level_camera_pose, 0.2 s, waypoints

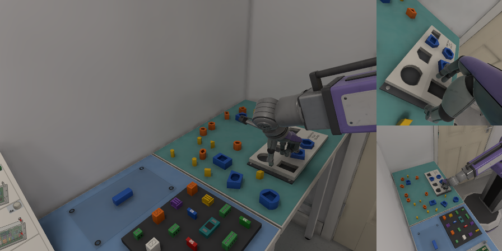R 261 471 626, 1 100 1, 77 -1 64, 60, tips 15 10 122, 23 85 123, 6 85 123, -8 32 78, -18 32 70. Base. Camera 1272, -3 47 88, 100 6 0
R565618407501600501577499564060t500500500i500500500m500500500r500500500l500500500 B500500500

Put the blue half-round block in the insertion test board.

R558618393500600499579500561061l500500501
